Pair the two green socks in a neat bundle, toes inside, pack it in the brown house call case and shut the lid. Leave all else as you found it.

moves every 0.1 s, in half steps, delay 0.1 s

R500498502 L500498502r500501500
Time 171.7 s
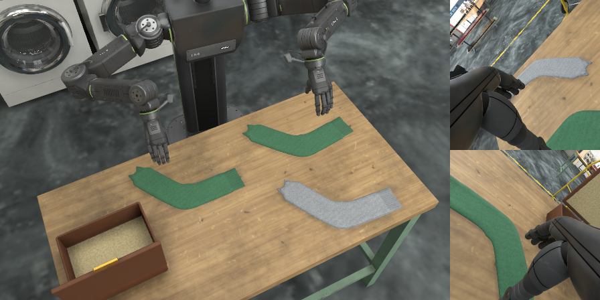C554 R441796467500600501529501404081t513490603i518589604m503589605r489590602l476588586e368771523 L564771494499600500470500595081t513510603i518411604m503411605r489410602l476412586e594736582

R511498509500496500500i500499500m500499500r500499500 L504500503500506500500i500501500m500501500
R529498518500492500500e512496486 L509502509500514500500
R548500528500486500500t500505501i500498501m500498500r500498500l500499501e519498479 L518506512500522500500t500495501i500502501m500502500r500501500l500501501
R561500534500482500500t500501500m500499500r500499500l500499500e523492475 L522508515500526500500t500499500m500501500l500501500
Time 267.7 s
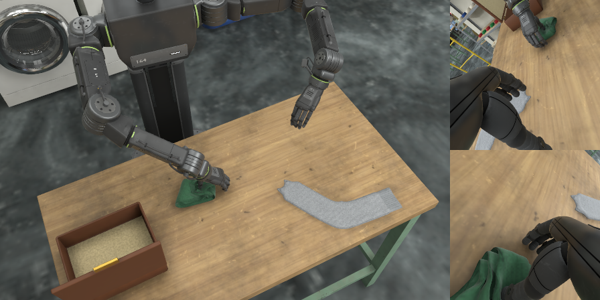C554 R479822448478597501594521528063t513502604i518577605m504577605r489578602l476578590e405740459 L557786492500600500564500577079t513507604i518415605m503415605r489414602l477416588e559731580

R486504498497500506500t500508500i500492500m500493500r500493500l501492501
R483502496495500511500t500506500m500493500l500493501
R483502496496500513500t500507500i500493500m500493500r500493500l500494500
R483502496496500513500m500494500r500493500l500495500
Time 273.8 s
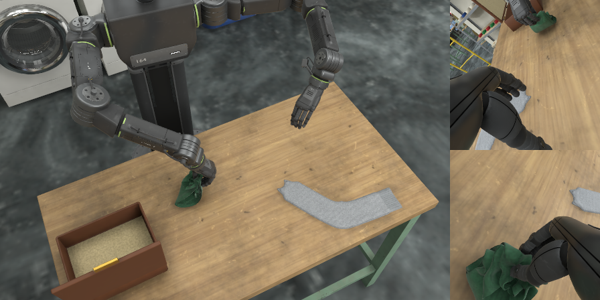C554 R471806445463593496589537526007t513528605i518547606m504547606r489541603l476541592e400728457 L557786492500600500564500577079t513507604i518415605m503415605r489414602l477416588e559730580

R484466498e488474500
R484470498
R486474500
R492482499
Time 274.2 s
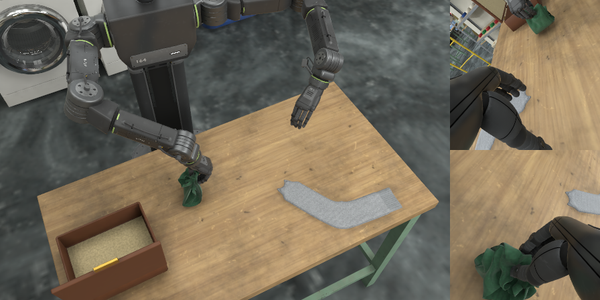C554 R468800445463593496589537526007t513528605i518547606m504547606r489541603l476541592e397723456 L557786492500600500564500577079t513507604i518415605m503415605r489414602l477416588e559731580

hold
hold
hold
hold
hold
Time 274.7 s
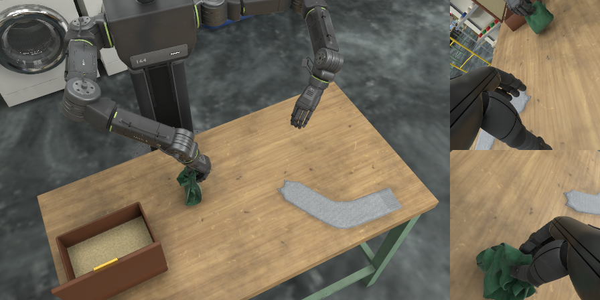C554 R467798444463593496589537526007t513528605i518547606m504547606r489541603l476541592e396722456 L557786492500600500564500577079t513507604i518415605m503415605r489414602l477416588e559731580

R494482501
R490464499498500498500
R485450496496498499500
R483446494496498499500
R479446493496498499500
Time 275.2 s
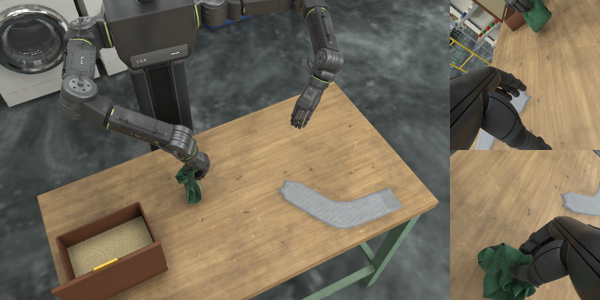C554 R466793444463593495589537526007t513528605i518547606m504547606r489541603l476541592e394719456 L557786492500600500564500577079t513507604i518415605m503415605r489414602l477416588e559731580

R476448489496498499500
R472452486494498499500e474470503
R467456482494498499500e472472504
R461458477494498499500e464474505
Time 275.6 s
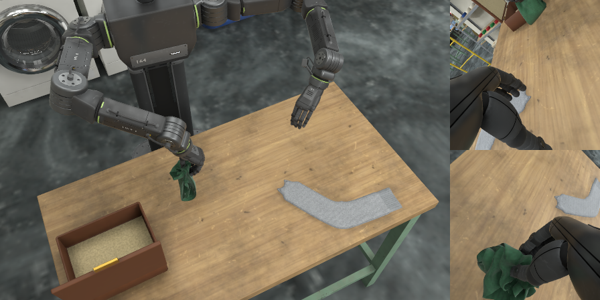C554 R463784442464593492589536526007t513528605i518547606m504547606r489541603l476541592e389714457 L557786492500600500564500577079t513507604i518415605m503415605r489414602l477416588e559731580

R452458470494498497500e458480503
R444460461494498497500
R438460456494500499500
R431466450492500499500
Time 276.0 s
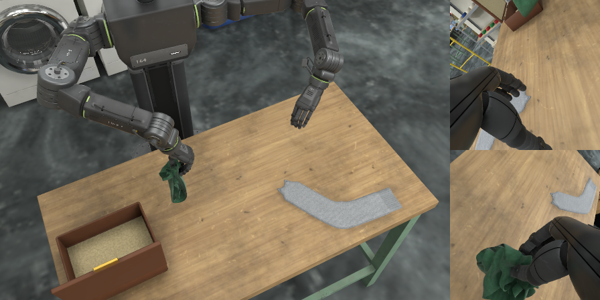C554 R455777437466593488590536526007t513528605i518547606m504547606r489541603l476541592e381710457 L557786492500600500564500577079t513507604i518415605m503415605r489414602l477416588e559731580

R429472449492498499500
R429482447492498499500e452500506
R430488445494498499500e460504505
R432494442494498499500e464508505
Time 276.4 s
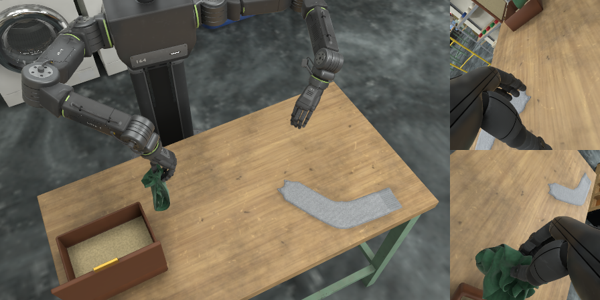C554 R444772427467593483590536525007t513528605i518547606m504547606r489541603l476541592e372710458 L557786492500600500564500577079t513507604i518415605m503415605r489414602l477416588e559731580

R434498440492498499500e468510504
R433498436492498499500e472512504
R433498434492496497500e474514503
R433498434494496497500
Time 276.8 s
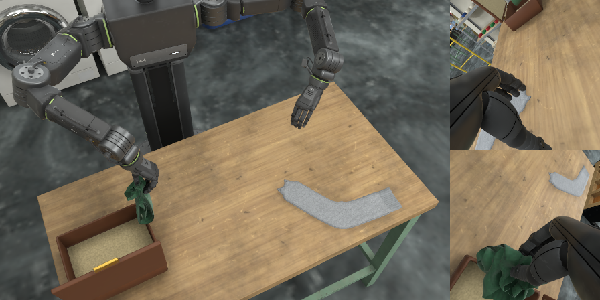C554 R432772417468592479590536524007t513528605i518547606m504547606r489541603l476541592e365711459 L557786492500600500564500577079t513507604i518415605m503415605r489414602l477416588e559731580

R433500434494498499500
R435500436494498499500
R435500438494498499500
R434500444494498499500 L498498502
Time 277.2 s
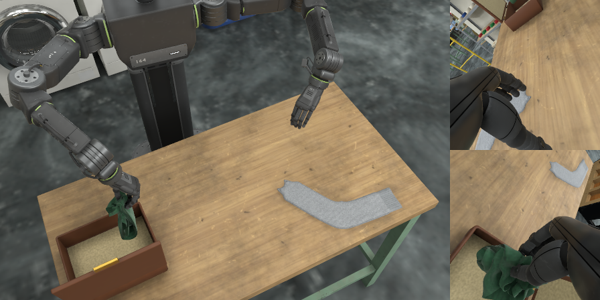C554 R421772404470592475590536525007t513528605i518547606m504547606r489541603l476541592e362714460 L557786492500600500564500577079t513507604i518415605m503415605r489414602l477416588e559731580

R431500447e498514498
R429508451496500501500e502510498
R427516453496498501500
R430524457
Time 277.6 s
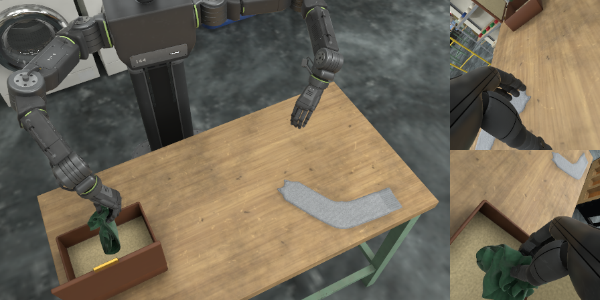C554 R409772394471592473590536524007t513528605i518547606m504547606r489541603l476541592e361717459 L557785492500600500564500577079t513507604i518415605m503415605r489414602l477416588e559731581

R434530460
R443534467498500500500
R452536474
R463538483
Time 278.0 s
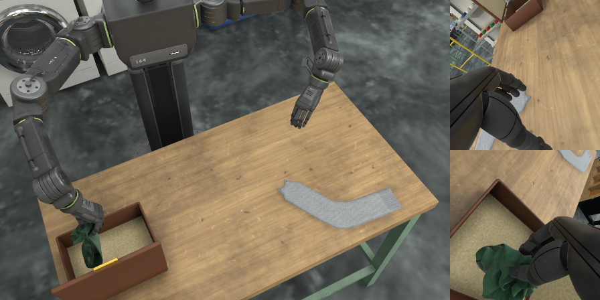C554 R398777387472592472590536525007t513528605i518547606m504547606r489541603l476541592e362721459 L557785492500600500564500577079t513507604i518415605m503415605r489414602l477416588e559731581

R472540489
R481546494
R485550496498500500500
R490552497
